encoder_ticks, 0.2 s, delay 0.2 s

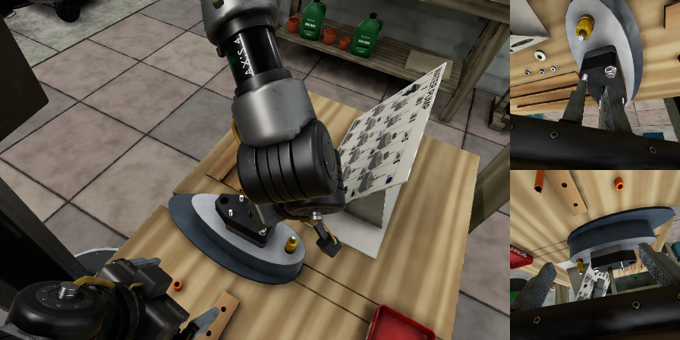R joints 87 27 -97 119 -48 -16 102, 469 -8 992, 17 56 -81, -96 29 0, 110. L joints 106 -3 -140 72 -68 40 -68, 551 177 970, -26 27 -93, -70 -72 -2, 23. Torso joints 788. Base. Camera 602 -128 1468, -18 61 -77, 94 34 5
3040,2351,941,3400,1500,1863,3207,110,3255,2015,451,2864,1274,2500,1275,23,788,0,0,2048

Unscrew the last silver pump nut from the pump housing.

3037,2351,939,3399,1502,1862,3204,110,3251,1954,437,2874,1248,2454,1121,23,790,0,0,2048
